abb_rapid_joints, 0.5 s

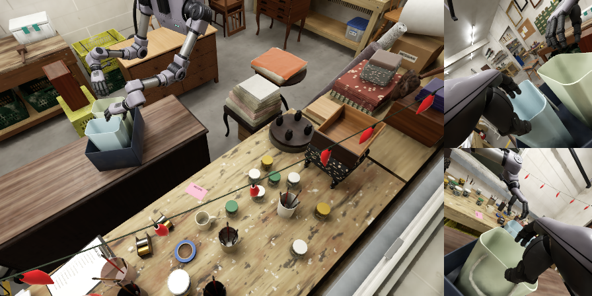R joints 20 10 99 56 -81 -48, 567 -175 1253, 19 30 -94, 49 80 35, 59, tips 15 10 124, 24 84 125, 5 84 125, -14 84 122, -36 83 109. L joints 35 -8 74 38 -69 -51, 669 63 1250, 23 -30 -93, -57 73 -38, 59, tips 15 -10 124, 24 -83 126, 5 -84 125, -14 -84 122, -36 -84 109. Torso joints 803. Base. Camera 1049 1197 2220, -46 -41 -79, -62 79 -5
T_ROB_R: MoveAbsJ [19.6,10.1,98.9,56.1,-80.8,-48.3], vmax, fine, tool0;
T_ROB_R: g_MoveTo 59.0;
T_ROB_R: Set_thumb [15.1,10.0,124.4];
T_ROB_R: Set_index [23.9,84.1,125.3];
T_ROB_R: Set_middle [5.0,84.0,125.3];
T_ROB_R: Set_ring [-14.1,84.4,121.8];
T_ROB_R: Set_little [-35.7,83.2,109.4];
T_ROB_L: MoveAbsJ [34.6,-7.6,74.1,38.1,-69.1,-51.0], vmax, fine, tool0;
T_ROB_L: g_MoveTo 59.0;
T_ROB_L: Set_thumb [15.0,-9.6,124.4];
T_ROB_L: Set_index [23.8,-83.5,125.7];
T_ROB_L: Set_middle [5.0,-83.8,125.3];
T_ROB_L: Set_ring [-14.1,-83.9,121.6];
T_ROB_L: Set_little [-35.9,-84.2,109.4];
Set_torso [802.8];
Set_base [0.0,0.0,0.0];

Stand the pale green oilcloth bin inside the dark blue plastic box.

T_ROB_R: MoveAbsJ [16.9,13.4,114.0,58.0,-86.4,-36.9], vmax, fine, tool0;
T_ROB_R: g_MoveTo 60.0;
T_ROB_R: Set_thumb [15.2,10.1,124.4];
T_ROB_R: Set_index [23.9,83.9,125.2];
T_ROB_R: Set_middle [5.0,84.2,125.3];
T_ROB_R: Set_ring [-14.2,84.1,121.8];
T_ROB_R: Set_little [-36.1,84.3,109.4];
T_ROB_L: MoveAbsJ [30.6,-9.8,91.8,33.9,-80.5,-42.9], vmax, fine, tool0;
T_ROB_L: g_MoveTo 59.7;
T_ROB_L: Set_thumb [15.1,-9.3,124.3];
T_ROB_L: Set_index [23.9,-83.6,125.7];
T_ROB_L: Set_ring [-14.1,-84.2,121.6];
T_ROB_L: Set_little [-35.7,-83.8,109.3];
Set_base [0.1,0.1,0.0];
